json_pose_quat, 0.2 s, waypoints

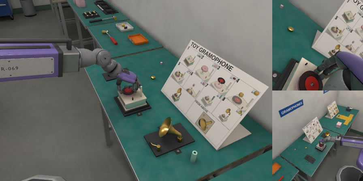R 665 63 81, 0 -1 -100, 98 -18 0, 51, tips 16 13 122, 24 81 123, 6 77 123, -8 31 77, -18 32 68. Base. Camera 375 -658 692, 33 71 -62, 91 -42 -1
{"arm": {"position": [0.665, 0.063, 0.081], "rotation": [0.003, 0.768, 0.640, -0.003], "gripper": 0.051, "thumb": [0.016, 0.013, 0.122], "index": [0.024, 0.081, 0.123], "middle": [0.006, 0.077, 0.123], "ring": [-0.008, 0.031, 0.077], "little": [-0.018, 0.032, 0.068]}, "base": [0.000, 0.000, 0.000]}

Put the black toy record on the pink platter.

{"arm": {"position": [0.665, 0.063, 0.075], "gripper": 0.049, "thumb": [0.015, 0.015, 0.122], "index": [0.023, 0.080, 0.123], "ring": [-0.009, 0.030, 0.076], "little": [-0.017, 0.032, 0.069]}}
